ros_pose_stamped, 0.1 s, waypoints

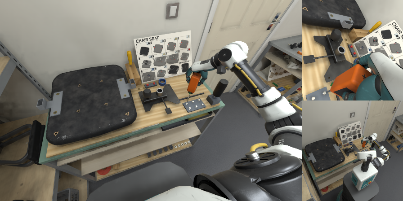R 462 -416 216, 0 0 -100, 78 63 0, 36, tips 15 21 124, 24 72 125, 5 72 126, -10 43 56, -22 42 51. Base. Head -20 50. Camera 72 -32 677, 59 -22 -78, -34 -94 0
pose: {position: {x: 0.4617, y: -0.4155, z: 0.2163}, orientation: {x: 0.429, y: 0.903, z: -0.001, w: 0.003}}
gripper: {position: 0.0358}
thumb: {thumb_x: 0.0148, thumb_y: 0.0209, thumb_z: 0.1242}
index: {index_x: 0.0241, index_y: 0.0718, index_z: 0.1254}
middle: {middle_x: 0.0051, middle_y: 0.0717, middle_z: 0.1256}
ring: {ring_x: -0.0101, ring_y: 0.0435, ring_z: 0.0557}
little: {little_x: -0.0219, little_y: 0.0418, little_z: 0.0510}
base: {forward: 0.0000, left: 0.0000, turn_left: 0.000}
head: {pan: -0.348, tilt: 0.873}

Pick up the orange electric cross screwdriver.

pose: {position: {x: 0.4616, y: -0.4155, z: 0.2140}, orientation: {x: 0.426, y: 0.905, z: 0.000, w: 0.001}}
gripper: {position: 0.0213}
thumb: {thumb_x: 0.0173, thumb_y: 0.0539, thumb_z: 0.1132}
index: {index_x: 0.0215, index_y: 0.0541, index_z: 0.1202}
middle: {middle_x: 0.0049, middle_y: 0.0548, middle_z: 0.1199}
ring: {ring_x: -0.0102, ring_y: 0.0437, ring_z: 0.0555}
little: {little_x: -0.0213, little_y: 0.0410, little_z: 0.0516}
head: {pan: -0.340, tilt: 0.874}
